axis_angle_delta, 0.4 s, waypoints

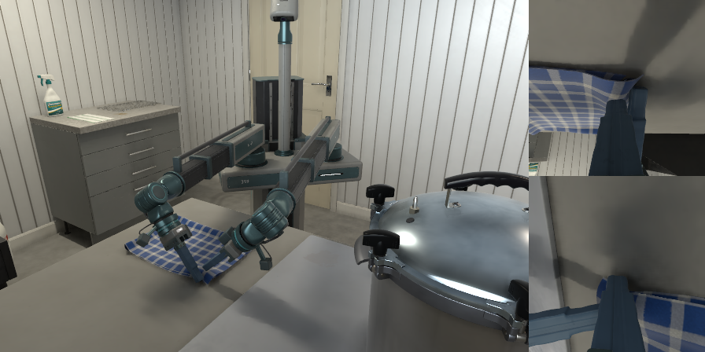R 706 -416 16, 43 43 -79, -63 -48 -61, 0. L 695 -387 40, -41 -59 -69, 85 -53 -5, 0. Camera 1536 -403 597, -92 18 -35, 20 98 -1

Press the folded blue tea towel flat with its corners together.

right position: 0.0 0.0 0.0; rotation: 0.79 -0.61 0.06 0.1; gripper: 0.2
left position: 0.0 -0.1 -0.3; rotation: 0.67 -0.32 0.68 1.5; gripper: 0.0
